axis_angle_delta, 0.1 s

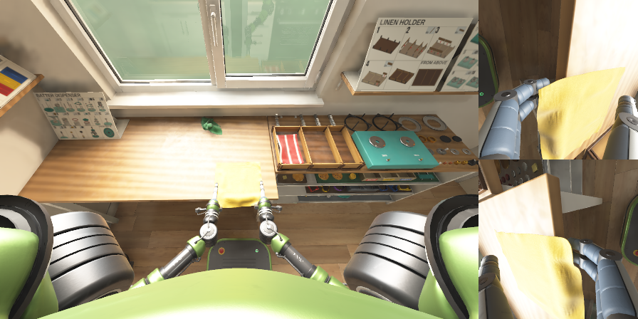R 372 -119 793, 54 0 -84, -84 1 -54, 102, tips 0 -97 132, 12 21 146, -12 21 146. L 362 122 790, 54 0 -84, 84 0 54, 102, tips 0 97 132, 12 -22 146, -12 -22 146. Base. Head 0 58. Camera 99 0 1651, 53 0 -85, 0 -100 0

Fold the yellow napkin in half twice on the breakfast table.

right position: -0.1 0.1 0.5; gripper: 10.1; thumb: 0.0 0.0 0.1; index: 0.0 0.0 0.0; middle: 0.0 0.0 0.0
left position: -0.3 -0.1 0.4; gripper: 10.2; thumb: 0.0 -0.1 0.0; index: 0.0 0.0 0.0; middle: 0.0 0.0 0.0
base: 0.0 0.0 0.0
